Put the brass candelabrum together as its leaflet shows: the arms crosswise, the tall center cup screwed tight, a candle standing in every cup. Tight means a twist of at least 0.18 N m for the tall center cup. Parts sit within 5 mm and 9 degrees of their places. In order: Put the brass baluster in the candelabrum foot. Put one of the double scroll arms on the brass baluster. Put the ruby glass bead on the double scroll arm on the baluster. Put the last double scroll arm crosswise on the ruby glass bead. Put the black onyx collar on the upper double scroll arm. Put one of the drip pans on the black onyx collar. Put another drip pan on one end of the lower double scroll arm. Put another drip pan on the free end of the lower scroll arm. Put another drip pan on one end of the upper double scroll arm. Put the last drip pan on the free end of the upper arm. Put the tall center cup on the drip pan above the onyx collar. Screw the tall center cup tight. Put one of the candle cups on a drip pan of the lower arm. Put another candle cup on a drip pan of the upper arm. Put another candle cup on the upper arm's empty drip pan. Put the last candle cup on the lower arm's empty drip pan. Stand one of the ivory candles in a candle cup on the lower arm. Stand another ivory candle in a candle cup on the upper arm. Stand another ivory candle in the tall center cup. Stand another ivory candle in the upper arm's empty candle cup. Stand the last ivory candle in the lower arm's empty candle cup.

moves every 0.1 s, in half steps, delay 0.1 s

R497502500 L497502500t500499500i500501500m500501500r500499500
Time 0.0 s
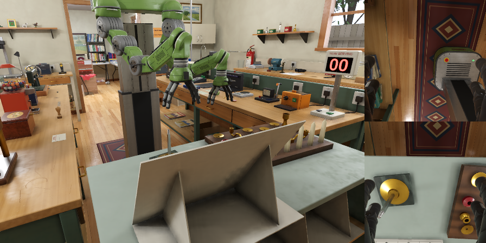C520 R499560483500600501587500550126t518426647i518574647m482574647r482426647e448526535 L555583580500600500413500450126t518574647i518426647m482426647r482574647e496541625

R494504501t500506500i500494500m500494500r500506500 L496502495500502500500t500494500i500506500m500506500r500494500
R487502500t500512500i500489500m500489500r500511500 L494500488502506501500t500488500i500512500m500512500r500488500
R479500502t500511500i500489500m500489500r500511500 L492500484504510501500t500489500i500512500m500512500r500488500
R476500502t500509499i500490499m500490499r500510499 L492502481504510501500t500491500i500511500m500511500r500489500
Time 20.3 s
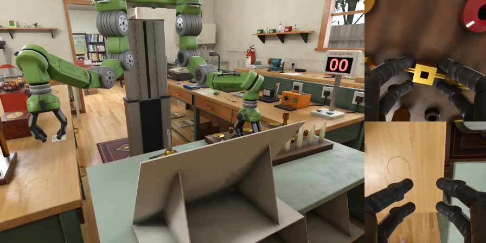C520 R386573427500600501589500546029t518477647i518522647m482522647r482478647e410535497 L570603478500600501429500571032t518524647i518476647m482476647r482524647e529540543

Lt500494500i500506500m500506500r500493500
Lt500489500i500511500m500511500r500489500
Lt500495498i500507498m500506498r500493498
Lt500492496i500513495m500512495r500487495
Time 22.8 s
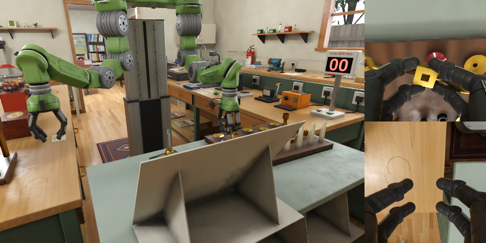C520 R386573427500600501589500546029t518477647i518522647m482522647r482478647e410535497 L545587468501600500468500595010t519511643i518485645m482493642r482516645e520535541

L432476475500538500500
L432478475500538500500
L432480475499538502500
L430478474499536502500
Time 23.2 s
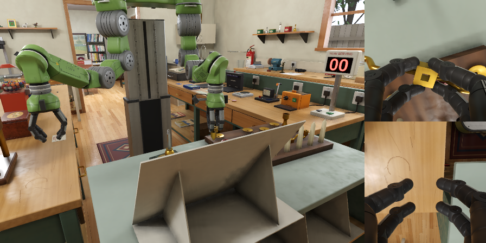C520 R386573427500600501589500546029t518477647i518522647m482522647r482478647e410535497 L530582463501600500496500600010t519511643i518485645m482493642r482516645e516533538

L427478476499536502500
L428478477500538500500
L431478477500538500500
L433476473501536503500
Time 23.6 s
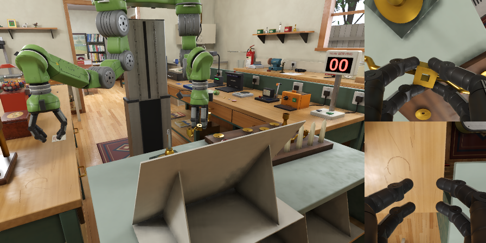C520 R386573427500600501589500546029t518477647i518522647m482522647r482478647e410535497 L515577457501600499523500597010t519511643i518485645m482493642r482516645e511530533

L433476473501536503500
L430476474499538502500
L433476478497538501500
L437476479499534502500
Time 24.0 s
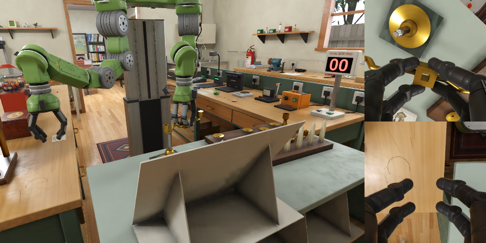C520 R386573427500600501589500546029t518477647i518522647m482522647r482478647e410535497 L500573451500600500549500587010t519510643i518485645m482493642r482516645e505526526

L450480485500528500500
L465486491500520500500
L482494498
L497498501499502502500
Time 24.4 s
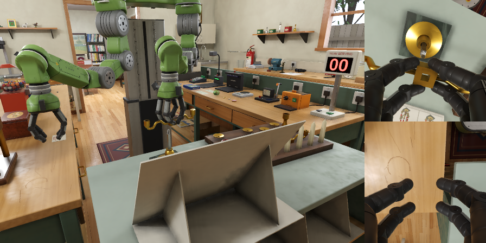C520 R386573427500600501589500546029t518477647i518522647m482522647r482478647e410535497 L489568447500600500567500575010t519510643i518485645m482493642r482516645e501522522

hold
hold
L501498503
hold
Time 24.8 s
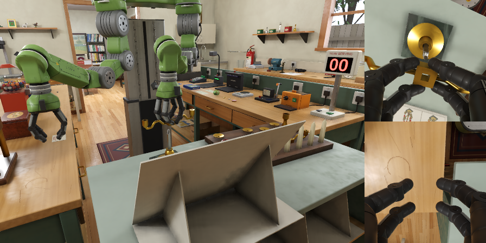C520 R386573427500600501589500546029t518477647i518522647m482522647r482478647e410535497 L488568447500600500567500574010t519510643i518485645m482493642r482516645e500522521

hold
L501498503
hold
hold
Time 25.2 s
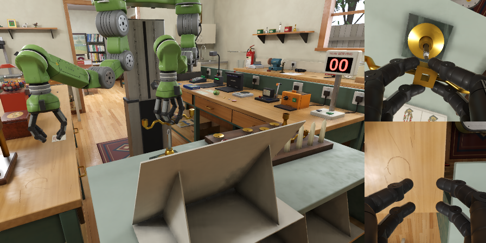C520 R386573427500600501589500546029t518477647i518522647m482522647r482478647e410535497 L488568447500600500567500574010t519510643i518485645m482493642r482516645e500522521

hold
L492512512
L486524517
L490528515498500499500
L495526507
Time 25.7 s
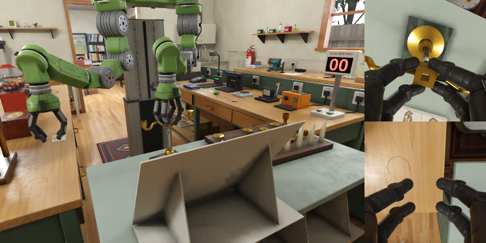C520 R386573427500600501589500546029t518477647i518522647m482522647r482478647e410535497 L487570448500600500567500574010t519510643i518485645m482493642r482516645e500524523

L498528503
L501534503
L501534503
L502532504
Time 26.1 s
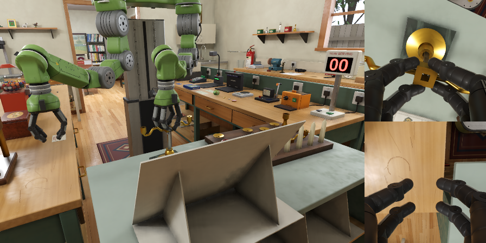C520 R386573427500600501589500546029t518477647i518522647m482522647r482478647e410535497 L486577449500600499567500574010t519510643i518485645m482493642r482516645e500527524

L501520503
hold
hold
hold
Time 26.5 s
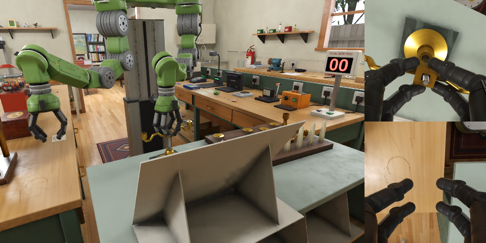C520 R386573428500600501589500546029t518477647i518522647m482522647r482478647e410535497 L486581449500600499567500574010t519510643i518485645m482494642r482516645e500529524

L501516503
L501536503
L502552501
L501556498
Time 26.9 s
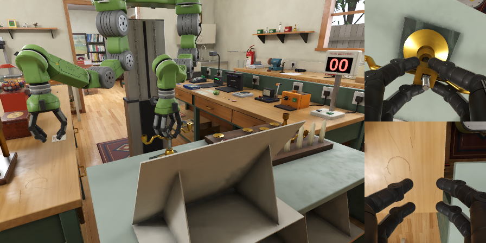C520 R386573428500600501589500546029t518477647i518522647m482522647r482478647e410535497 L486585449500600499567500574009t519511643i518485645m482494642r482516645e500531525

L502546501
L501532503
L501516503499504502500t500501500i500509497m500499500r500490497
L501504503499508502500t500506502i500501500m500492503r500498500
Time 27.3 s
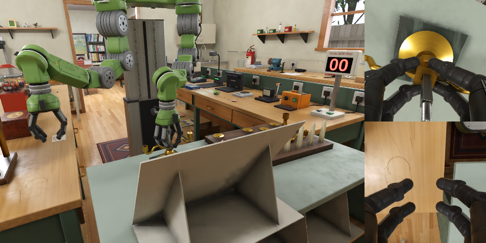C520 R386573428500600501589500546029t518477647i518522647m482522647r482478647e410535497 L486594449500600499567500574009t519511643i518485645m482494642r482516645e500534525

L502504504500510500500t500512503i500492501m500484504r500506501
L502504504500512500500t499512503i500491501m500483504r500507501
Lt499510502i500492501m500485503r500507501
Lt500503501m500494501r500504501
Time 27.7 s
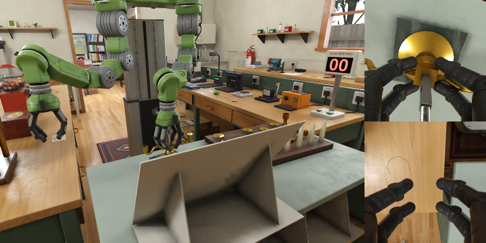C520 R386573428500600501589500546029t518477647i518522647m482522647r482478647e410535497 L486595449499600499572501569025t519521646i518480646m482482646r482520646e500534525

L501500503m500499500r500501500
Lt500498500m500502500
L501496503
L499476502i500501500
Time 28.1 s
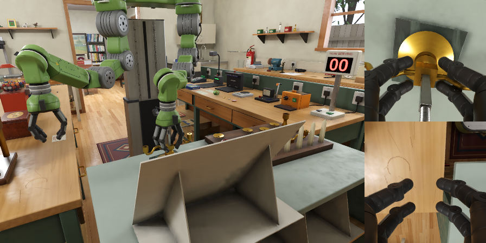C520 R386573427500600501589500546029t518477647i518522647m482522647r482478647e410535497 L486595449499600499573501568032t519524647i518476647m482476647r482523646e500535525

L499452502
L501422503
L503404502
L509406511499498497500
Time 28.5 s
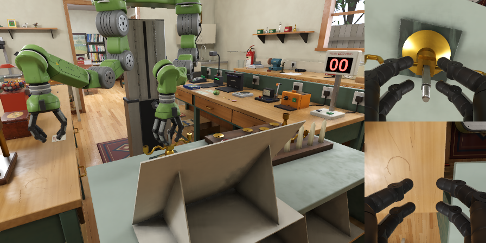C520 R386573427500600501589500546029t518477647i518522647m482522647r482478647e410535497 L486585449499600499573501568030t518523647i518477647m482477647r482523646e500531525

L519428522499492497500t500503500i500498500m500498500r500502500
L537468545496486495500t500508500i500492500m500492500r500508500
L556504563494478491500t500511500i500489500m500489500r500511500
L569528576494474488500e520540577
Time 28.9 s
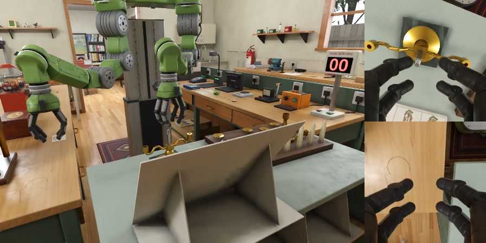C520 R386573427500600501589499546029t518477647i518522647m482522647r482478647e410535497 L490570453502600496569502572035t518526647i518475647m482475647r482525646e501526529

Re499496497 L576536577492472487500r500505500e520544580
L581542570493470485500
L586542559493468485500
L590542545494470484500
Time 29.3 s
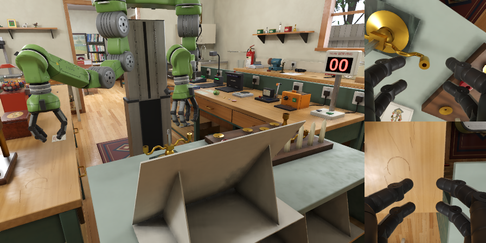C520 R386573428500600501589500546029t518477647i518522647m482522647r482478647e410535497 L506576468511599491554502584052t518534647i518466647m482466647r482534646e506535547

L595542534494470484500
L598542519497470483500
L601542509497470483500
L601538501495472482500
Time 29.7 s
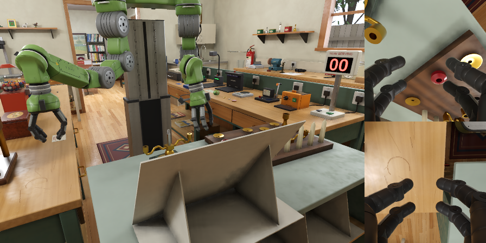C520 R386573428500600501589500546029t518477647i518522647m482522647r482478647e410535497 L526584475524597491534500594052t518534647i518466647m482466647r482534646e509541555

L599536500494474484500
L579530501496480488500
L557520502498486492500
L529510503499492494500
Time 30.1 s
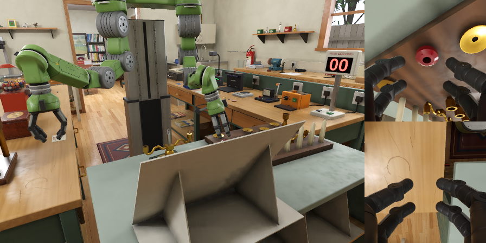C520 R386573427500600501589500546029t518477647i518522647m482522647r482478647e410535497 L546592474535594494516500599052t518534647i518466647m482466647r482534646e512544553

hold
hold
hold
hold
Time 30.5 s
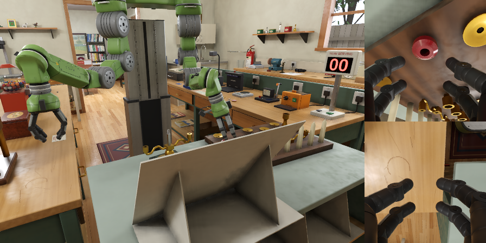C520 R386573428500600501589500546029t518477647i518522647m482522647r482478647e410535497 L549593475537593496512500599052t518534647i518466647m482466647r482534646e512544553

L502502501
L502512501
L503528502
L503540502
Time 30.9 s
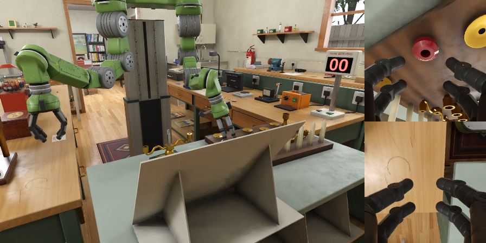C520 R386573427500600501589500546029t518477647i518522647m482522647r482478647e410535497 L549594474537593496512500599052t518534647i518466647m482466647r482534646e512544553

L504540501
L503530502
hold
L501504503
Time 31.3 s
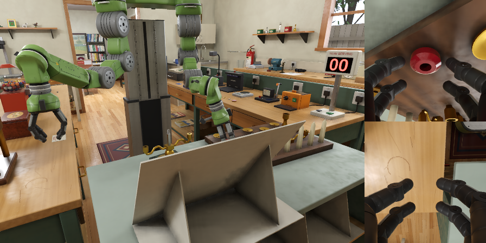C520 R386573427500600501589500546029t518477647i518522647m482522647r482478647e410535497 L550601474537593496512500599052t518534647i518466647m482466647r482534646e513546553

hold
Lt500494500i500506500m500506500r500495500
Lt500488500i500511500m500512500r500489500
Lt500488500i500512500m500512500r500488500
Lt500497499i500505499m500505499r500496499
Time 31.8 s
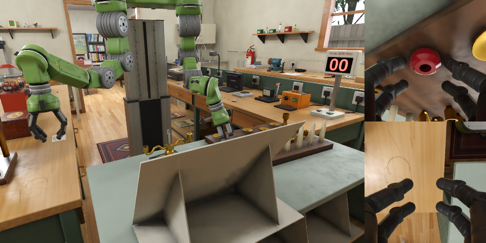C520 R386573428500600501589500546029t518477647i518522647m482522647r482478647e410535497 L550601474537593495512500599043t518529647i518470647m482471647r482530646e513546553

Lt500493497i500511497m500510497r500490497
Lt500487495i500519493m500516493r500484494
Lt500485495i500521493m500518493r500482494
Lt500484495i500522493m500514495r500486495
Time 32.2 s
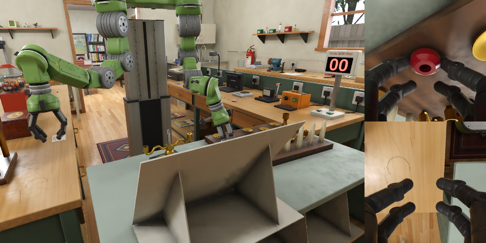C520 R386573427500600501589500546029t518477647i518522647m482522647r482478647e410535497 L550601474537593495512500599033t518524646i518475646m482484644r482517644e513546553

Lt500484495i500522493r500492498
Lm500504500r500496500
L502494504i500523492r500497499
L503478502
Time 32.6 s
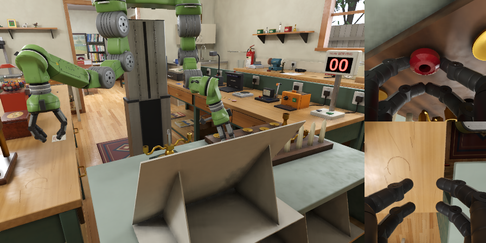C520 R386573427500600501589500546029t518477647i518522647m482522647r482478647e410535497 L550601474537593495512500599032t518523646i518475646m482494641r482507641e513546553

L501468503t500486495i500521493m500501499r500499499
L501468503t500487496i500519494m500499500r500501500
L501476503t500488497i500518495m500498501r500501501
hold
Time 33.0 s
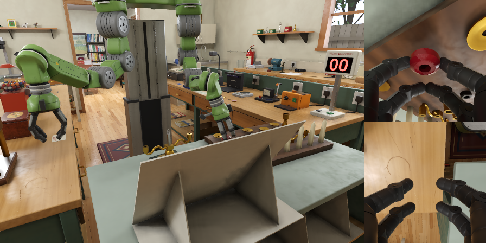C520 R386573427500600501589500546029t518477647i518522647m482522647r482478647e410535497 L550595474537593495512500599032t518523646i518475646m482494641r482508641e513545553

hold
Lt500489496i500516495m500499500r500501500
Lt500491497i500514496m500496501r500504501
Lt500493498i500511497m500494502r500506502
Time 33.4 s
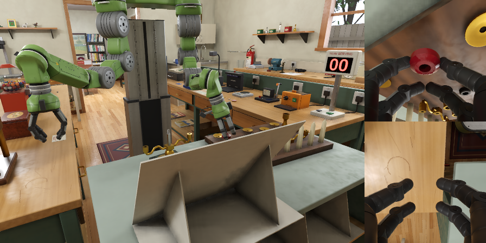C520 R386573427500600501589500546029t518477647i518522647m482522647r482478647e410535497 L550594474537593495512500599032t518523647i518475646m482492642r482509642e513544552

Lr500506502
Lt500491497i500514496m500499500r500501500
Lt500488496i500516495m500504498r500496498
Lt500487495i500519494m500507497r500493497
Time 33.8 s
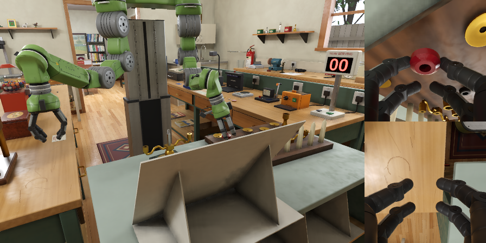C520 R386573428500600501589500546029t518477647i518522647m482522647r482478647e410535497 L550594474537593495512500599032t518524647i518475646m482488643r482514644e513544552

Lt500486495i500520493m500507497r500493497
hold
L499500502t500487496m500501500r500499500
L483488496500496500500t500488496i500519494m500499501r500500501
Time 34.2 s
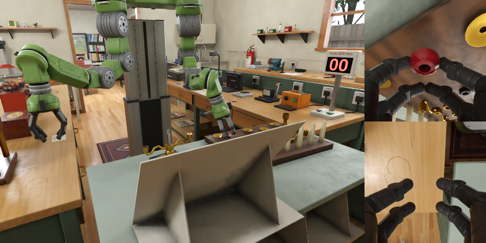C520 R386573427500600501589500546029t518477647i518522647m482522647r482478647e410535497 L550594474537593495512500599032t518523646i518475646m482494641r482508641e513544552

L466472489500492500500i500518495r500501501
L446454480500486500500t500489497i500517495m500498501r500502501
Re499494497 L430444471500482500500e485470455
L419442466500482500500i500516495
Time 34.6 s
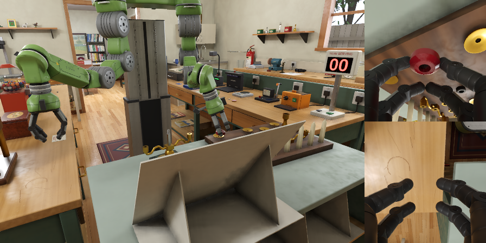C520 R386573428500600501589500546029t518477647i518522647m482522647r482478647e410535497 L541586471538593498505500600032t518523647i518475647m482492642r482509642e511541549

L414446463500482500500t500490497
L411452463500480500500i500515496m500498501r500502501
L408458464499480502500t500491497i500514496m500497501r500503501
L406464464499480502500i500513496
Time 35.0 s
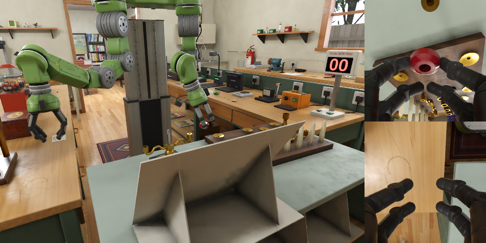C520 R386573427500600501589500546029t518477647i518522647m482522647r482478647e410535497 L523575463538592503491500600032t518523647i518475647m482491643r482510643e506533538

L404470463499482502500
L402478462501482503500t500490497i500515496m500501500r500499500
L407486465501482503500t500488496i500518494m500504498r500496498
L426492473499486502500t500487496i500519494m500505498r500495498
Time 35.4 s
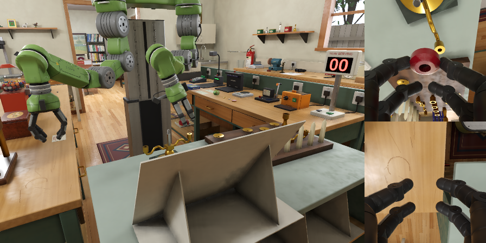C520 R386573427500600501589500546029t518477647i518522647m482522647r482478647e410535497 L502569455537592509477500597032t518523647i518475647m482489643r482512643e498521526

L448496484499492502500t500488496i500518494m500503499r500497499
L475500495499496502500m500501500
Lt500489497i500516495m500498501r500502501
Lt500490497i500515496m500497501r500503501
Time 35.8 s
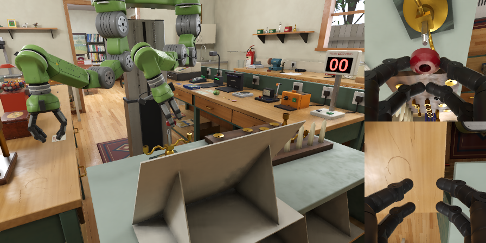C520 R386573427500600501589500546029t518477647i518522647m482522647r482478647e410535497 L492569451537592511471500596032t518523647i518475646m482493642r482508642e492514518

L503500502t500491497i500514496m500496501r500504501
L500500500t500492497i500512496m500496501r500504501
L489506498t500491497i500514496m500498501r500502501
L479512495t500488496i500517494m500503499r500497499
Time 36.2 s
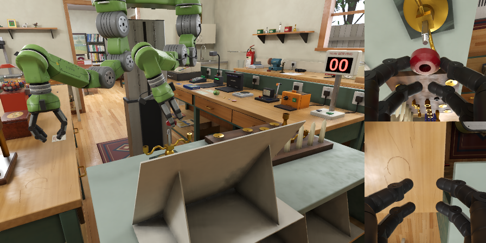C520 R386573428500600501589500546029t518477647i518522647m482522647r482478647e410535497 L492568451536593511471500596032t518524647i518475646m482489643r482512643e492514518

L485516497t500483494i500524491m500510496r500490496
L497516501t500482494i500525491m500511495r500489495
L502524504t500483494i500524491m500507497r500493497
L502532504t500485495i500521492m500502499r500498499
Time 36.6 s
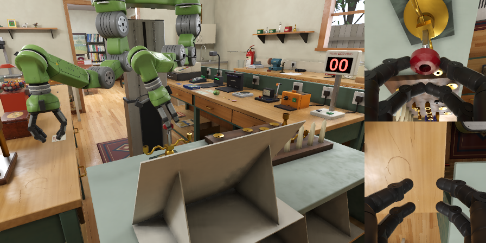C520 R386573427500600501589500546029t518477647i518522647m482522647r482478647e410535497 L489572450536593511471500596031t518523646i518476646m482494641r482507641e491515517

L502536504t500488496i500519494m500499501r500501501
L502534504t500489497i500517495m500497501r500503501
L501522503t500490497i500516495m500497501r500503501
Li500515496m500497501r500503501
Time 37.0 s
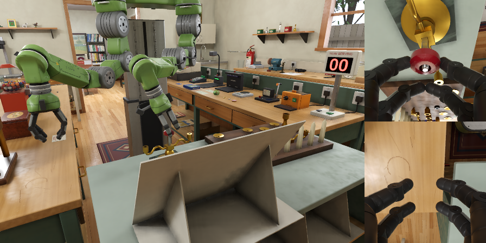C520 R386573427500600501589500546029t518477647i518522647m482522647r482478647e410535497 L490579450536593511471500596032t518524647i518476646m482492642r482509642e491518517

Lt500490497i500514496m500497501
Lt500489496i500515495m500499500
L501504503i500517495m500501500r500499500
L501524503t500488496m500502499r500498499
